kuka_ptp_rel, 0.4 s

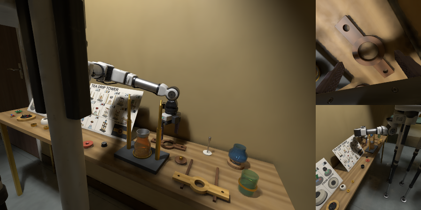R joints -23 87 104 109 98 78 35, 639 -240 67, 0 0 -100, 85 -53 0, 104. Torso joints 659. Base. Camera -72 -369 432, 92 26 -28, 29 -96 6

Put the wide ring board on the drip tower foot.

PTP_REL {A1 0.61, A2 -2.07, A3 2.71, A4 -1.54, A5 2.59, A6 -2.08, A7 0.05}
GRIP(107.1)
